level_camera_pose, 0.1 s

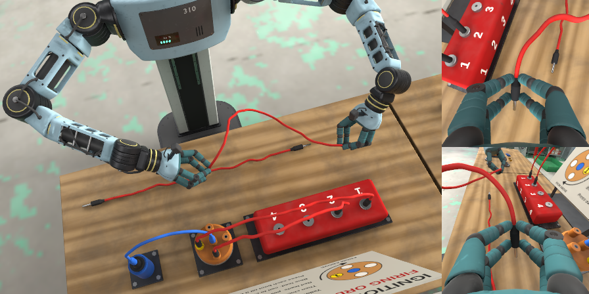R -103 923 399, 87 50 -2, 5 -12 -99, 4, tips 18 -12 130, 19 8 129, -19 13 131, -19 -13 131. L 317 978 502, -41 81 -41, -53 16 84, 4, tips 19 11 129, 19 -9 129, -19 -13 130, -19 13 130. Base. Camera 1878, -5 89 46, 100 6 0
R474731350587550498505488401004t500500500i500500500m500500500r500500500 L579745376459581459447516584004t500500500i500500500m500500500r500500500 B500500500

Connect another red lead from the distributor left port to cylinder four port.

R477729347591541493497490401000t500508497i500488495m500483492r500517493 L575743371455576454444516581000t500493498i500512495m500517493r500483493
